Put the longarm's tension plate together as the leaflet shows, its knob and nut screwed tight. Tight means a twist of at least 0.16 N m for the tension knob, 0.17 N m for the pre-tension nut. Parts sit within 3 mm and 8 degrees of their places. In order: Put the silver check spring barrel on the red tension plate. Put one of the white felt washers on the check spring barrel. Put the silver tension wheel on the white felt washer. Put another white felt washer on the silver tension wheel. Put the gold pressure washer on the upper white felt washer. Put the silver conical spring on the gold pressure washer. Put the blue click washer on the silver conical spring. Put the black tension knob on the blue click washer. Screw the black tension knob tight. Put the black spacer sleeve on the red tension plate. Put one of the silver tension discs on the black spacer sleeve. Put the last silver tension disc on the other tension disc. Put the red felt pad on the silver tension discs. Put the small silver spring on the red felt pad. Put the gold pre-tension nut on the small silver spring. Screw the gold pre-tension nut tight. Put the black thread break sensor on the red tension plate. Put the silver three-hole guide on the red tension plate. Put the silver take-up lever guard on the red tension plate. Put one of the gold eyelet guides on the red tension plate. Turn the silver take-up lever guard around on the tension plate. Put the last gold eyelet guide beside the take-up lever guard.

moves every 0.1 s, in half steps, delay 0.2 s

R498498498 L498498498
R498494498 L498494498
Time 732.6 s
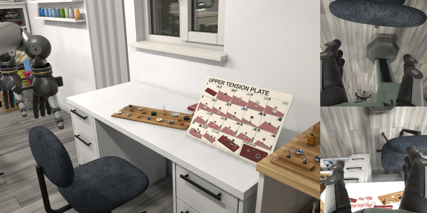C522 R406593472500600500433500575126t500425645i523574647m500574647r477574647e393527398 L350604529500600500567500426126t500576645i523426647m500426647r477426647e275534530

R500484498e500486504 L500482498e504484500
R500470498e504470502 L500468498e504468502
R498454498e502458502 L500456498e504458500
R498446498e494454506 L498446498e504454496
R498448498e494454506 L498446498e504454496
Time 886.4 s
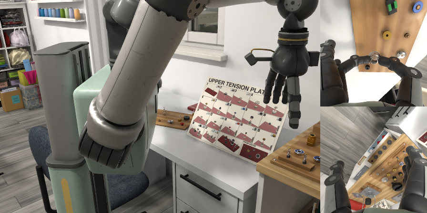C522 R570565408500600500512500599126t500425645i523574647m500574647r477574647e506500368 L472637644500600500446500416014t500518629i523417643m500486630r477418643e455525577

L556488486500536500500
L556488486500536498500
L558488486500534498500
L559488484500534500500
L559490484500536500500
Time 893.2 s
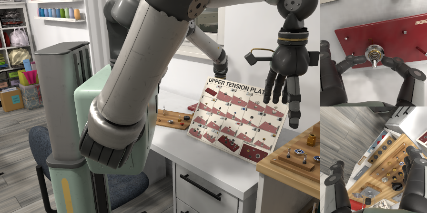C522 R570565408500600500512500599126t500425645i523574647m500574647r477574647e506499368 L577644623500600500455500589030t500525629i523406637m500478631r477408637e523532574

Li500498498r500496497
Li500498498r500497498
hold
hold
L498490500i500497498
L498480500
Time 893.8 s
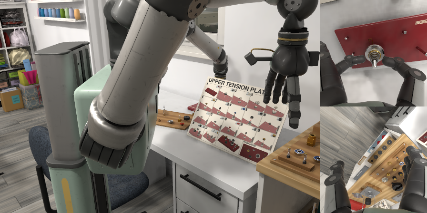C522 R570565408500600500512500599126t500425645i523574647m500574647r477574647e506499368 L577644623500600500455500589032t500526629i523402634m500476631r477397629e523531574

L498468500i500496496
L496460500i500497497e501480484
L484456499500502500500e493474484
L468458499
L442472500500502500500
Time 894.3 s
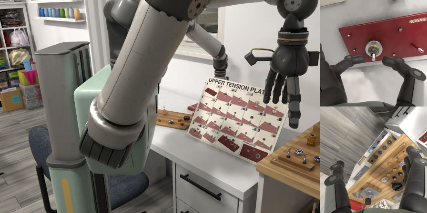C522 R570565408500600500512500599126t500425645i523574647m500574647r477574647e506499368 L576637623500600500455500589032t500526629i523399630m500476631r477397629e523528573

L422486501500504500500
L412490501500504500500
L412490501500504502500
L412492499500504502500
L414496497500504500500
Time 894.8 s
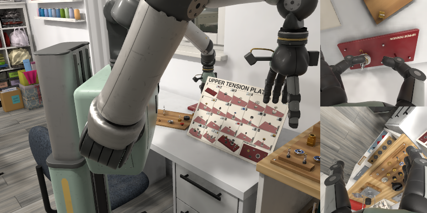C522 R570565408500600500512500599126t500425645i523574647m500574647r477574647e506499368 L558632624501600500458500591032t500526629i523398629m500476631r477397629e511519572

L414498493500504500500e462476489
L412500489
L413502485500502502500
L413504483500504500500
L413504481500504500500
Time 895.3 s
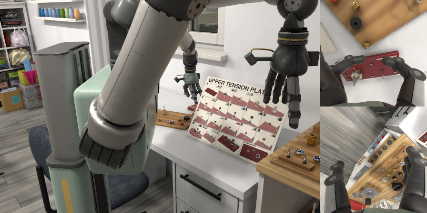C522 R570565408500600500512500599126t500425645i523574647m500574647r477574647e506500368 L535632622501600500461500592032t500526629i523398629m500476631r477397629e498512569

L413504481
L415506481500504500500e474484487
L417508481e476486487
L419506485500502502500e444496496
L423504485500502502500e392514510
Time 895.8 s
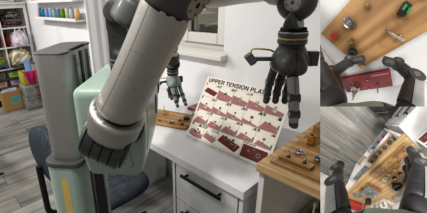C522 R570565408500600500512500599126t500425645i523574647m500574647r477574647e506499368 L512634618501600500464500593032t500526629i523398629m500476631r477397629e487507566

L435504486500502500500e372528514
L450504490500502500500e380540514
L458502491e388554516
L462502491500502502500e382574516
L464504491e384592516
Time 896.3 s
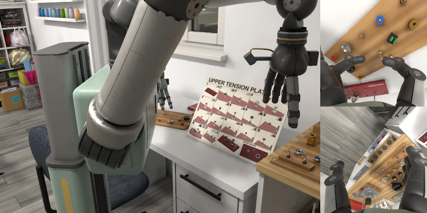C522 R570565408500600500512500599126t500425645i523574647m500574647r477574647e506499368 L494636615501600500466500594032t500526629i523398629m500476631r477397629e461511567

L466504491e396606514
L466504493e408620513
L468504495500502502500e424628513
L470504495e448618510
L480502495e474576507
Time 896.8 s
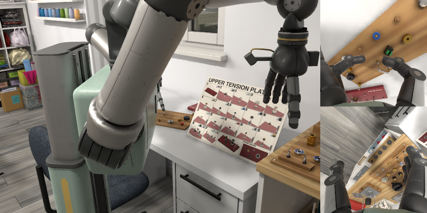C522 R570565408500600500512500599126t500425645i523574647m500574647r477574647e506500369 L485638613501600500467500594032t500526629i523398629m500476631r477397629e431537570

Le494528504
L500498500500500502500
L500498500
hold
hold
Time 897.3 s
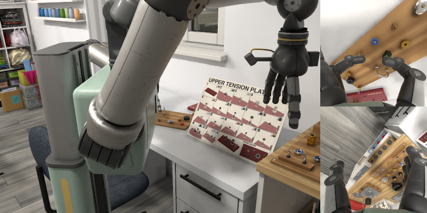C522 R570565408500600500512500599126t500425645i523574647m500574647r477574647e506500368 L482638612500600500468500595032t500526629i523398629m500476631r477397629e423554572

L496502498
L494508498
L492516498e496518500
L490522500e494526502
L488530498e494528502
L488532498500498500500e496526502
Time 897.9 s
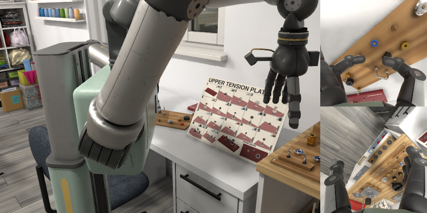C522 R570565408500600500512500599126t500425645i523574647m500574647r477574647e506500369 L481640612500600500468500595032t500526629i523398629m500476631r477397629e423556572

L492530496e498528502
L494524496e500524502
L496520496e500520502
L498514498e500516502
L498506498e502510502
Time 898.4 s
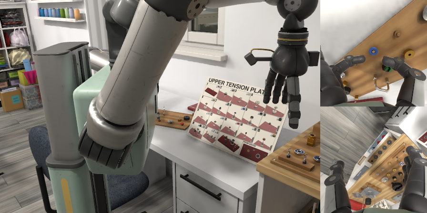C522 R570565408500600500512500599126t500425645i523574647m500574647r477574647e506500368 L479649612499600499467500594032t500526629i523398629m500476631r477397629e421563572

L498502498500502500500
hold
hold
hold
hold
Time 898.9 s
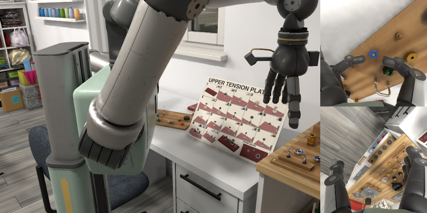C522 R570565408500600500512500599126t500425645i523574647m500574647r477574647e506500369 L479651612499600499468500595032t500526629i523398629m500476631r477397629e421565572

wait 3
L498502498
L498508498
L500514498e502494502
L500518498e504486502
L500514498e504486502
L500506498e500488500
L498502498e500490500
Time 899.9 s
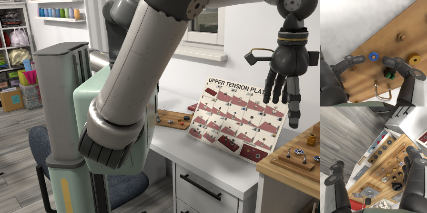C522 R570565408500600500512500599126t500425645i523574647m500574647r477574647e506500369 L479654612499600499468500595032t500526629i523398629m500476631r477397629e422564573

hold
hold
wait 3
L500496500
hold
hold
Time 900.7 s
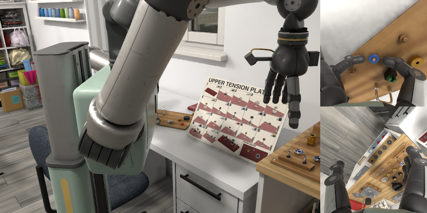C522 R570565408500600500512500599126t500425645i523574647m500574647r477574647e506500368 L479655612500600499468500595032t500526629i523398629m500476631r477397629e422562573

hold
Lt500496500m500504500
Lt500493500m500507500
Lt500490500m500510500
Lt500490500m500505500
Lt500498500m500505500
Lt500504499m500502499
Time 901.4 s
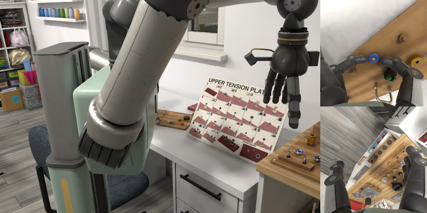C522 R570565408500600500512500599126t500425645i523574647m500574647r477574647e506500368 L479655612499600499468500595020t500520629i523398629m500483631r477397629e422562573

Lt500502498i500503503m500506497r500502502
Lt500500498i500506505r500506505
Lt500497499i500506505m500506498r500508506
Li500506505m500506498r500507505
Li500506505r500506505
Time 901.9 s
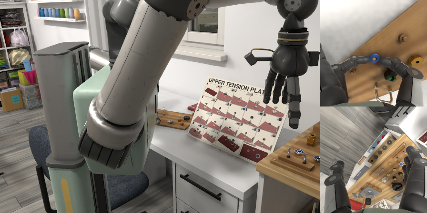C522 R570565408500600500512500599126t500425645i523574647m500574647r477574647e506500368 L479655612499600499468500595016t500519628i523400632m500486630r477400631e422562573

Lt500498499i500507505r500507504
Li500504503r500507504
Lr500501501
Li500501501
Li500500499
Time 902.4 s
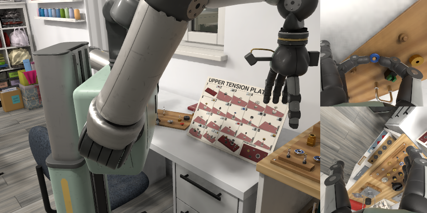C522 R570565408500600500512500599126t500425645i523574647m500574647r477574647e506500369 L479655612499600499468500595015t500519628i523409639m500486630r477413641e422562573

hold
hold
hold
hold
L498498500e500492500
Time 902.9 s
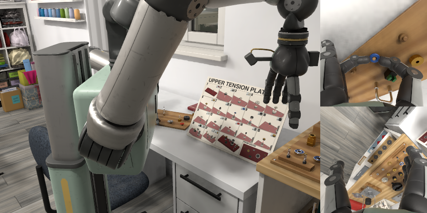C522 R570565408500600500512500599126t500425645i523574647m500574647r477574647e506500369 L479655612499600499468500595015t500519628i523413641m500486630r477410639e422562573

L498496500e502482500
L498492500e504478498
L498490500e504476498
L498488498e504476498
L498488500e504474498
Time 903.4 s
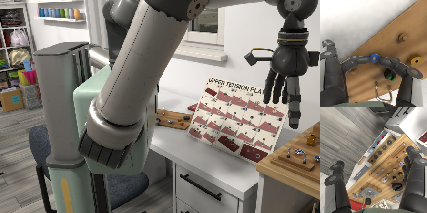C522 R570565408500600500512500599126t500425645i523574647m500574647r477574647e506500369 L479654612499600499468500595015t500519628i523413642m500486631r477409639e423559573

L498492498e506478498
L500492498e504480498
Le502486500
hold
L498500498
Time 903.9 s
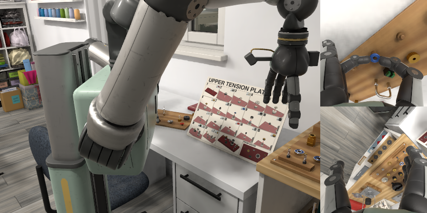C522 R570565408500600500512500599126t500425645i523574647m500574647r477574647e506500369 L479652612499600500468500595015t500519628i523413642m500487630r477409639e424553572

hold
L498498498
L498490498e502488496
L500482498e506476496
L506470500
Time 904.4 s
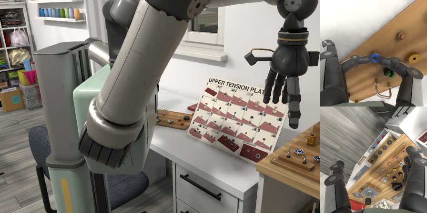C522 R570565408500600500512500599126t500425645i523574647m500574647r477574647e506499368 L479652612500600499468500595015t500519628i523413642m500487630r477409639e425552572

L512460502e500498500
L524458503e510488506
L538458507e532458511
L558460508500500500500e549454520
L572462510e561456526
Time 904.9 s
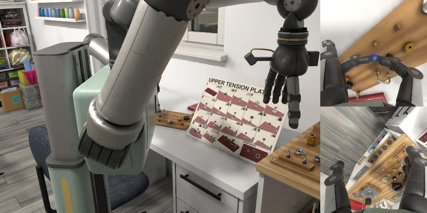C522 R570565408500600500512500599126t500425645i523574647m500574647r477574647e506500369 L483643612500600500468500595015t500519628i523413642m500487630r477409639e426548572

L578464511e563466530
L578468511
L580476509
L580482509e569484526
L582488507e573486524
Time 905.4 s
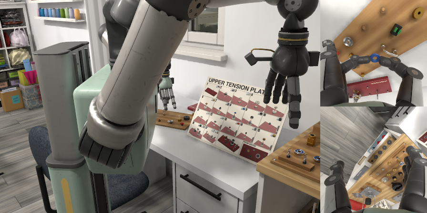C522 R570565408500600500512500599126t500425645i523574647m500574647r477574647e506499368 L504634615499600500468500595015t500519628i523413642m500487630r477409639e442538579

L582490503e573488522
L584490503e575490521
L584490503e575498519
L584492503e579496513
L586492503e579502513
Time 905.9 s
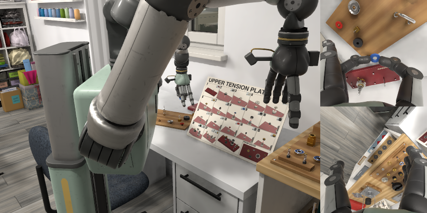C522 R570565408500600500512500599126t500425645i523574647m500574647r477574647e506499368 L527631617499600499468500595015t500519628i523413642m500487630r477409639e462535586

L584490503e580502509
L582492503e580500503
L582492503e580508501
L582494505
L580494505
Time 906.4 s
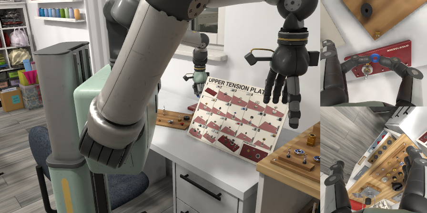C522 R570565408500600500512500599126t500425645i523574647m500574647r477574647e506499368 L551630618499600499468500595015t500519628i523413642m500487630r477409639e484535588

L578496507
L572500512
L561508516
L538520511
L516528505
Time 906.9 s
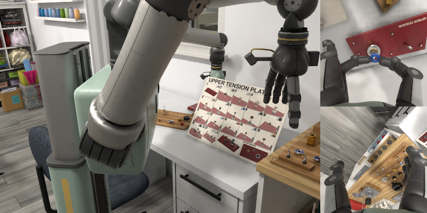C522 R570565408500600500512500599126t500425645i523574647m500574647r477574647e506499368 L572630621499600499468500595014t500519628i523413642m500487630r477409639e507538586

L502524502
L498516500
L498506498
hold
hold
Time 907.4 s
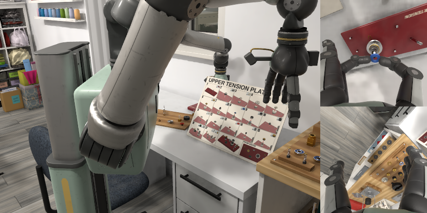C522 R570565408500600500512500599126t500425645i523574647m500574647r477574647e506499368 L576636623500600499468500595014t500519628i523413642m500487630r477409639e514542585

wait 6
L498498498
L498500498
L498504498
L498508498
L496512498
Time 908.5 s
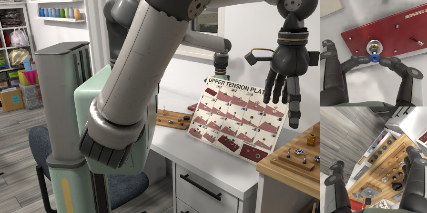C522 R570565408500600500512500599126t500425645i523574647m500574647r477574647e506499368 L576636622500600500468500595014t500519628i523413642m500487630r477409639e514542585

L496514498
L496516498
L496512498
L496506498
hold
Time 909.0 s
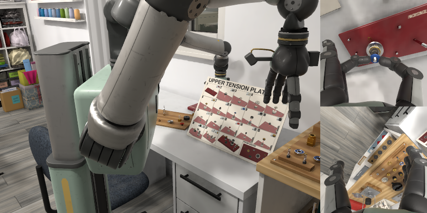C522 R570565408500600500512500599126t500425645i523574647m500574647r477574647e506499368 L576640622500600500468500595014t500519628i523413642m500487630r477409639e514544586

L496500498
hold
L496498498
hold
hold
